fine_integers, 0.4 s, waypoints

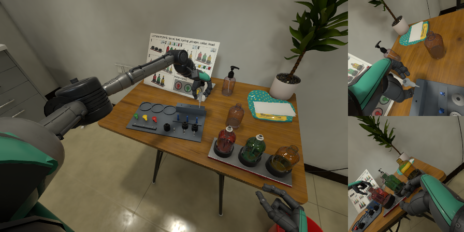R 376 -101 818, 53 84 -14, 84 -54 0, 15, tips 15 32 124, 23 61 125, 6 62 125, -10 40 66, -22 39 60. L 673 203 871, 0 0 -100, -78 63 0, 34, tips 15 -22 125, 24 -71 125, 6 -72 126, -10 -40 66, -22 -39 60. Base. Head 27 39. Camera 128 39 1304, 61 35 -71, 45 -89 -5
37606,-10061,81755,-17447,-9597,-15111,1482,1489,3185,12413,2344,6134,12517,630,6201,12546,-1009,4026,6616,-2168,3904,5981,67305,20299,87123,13514,-28311,5,3416,1460,-2233,12461,2372,-7133,12535,646,-7165,12560,-1024,-4048,6577,-2180,-3864,5984,0,0,0,4699,6791

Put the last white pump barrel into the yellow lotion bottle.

37570,-10046,81797,-17445,-9598,-15113,1499,1468,3137,12448,2343,6141,12516,625,6219,12484,-1016,4099,6594,-2146,3911,5975,67283,20309,87046,13619,-28419,140,2434,1460,-2833,12461,2372,-6633,12535,646,-6565,12560,-1030,-4062,6507,-2109,-3938,5893,-15,-48,-8,4690,6791
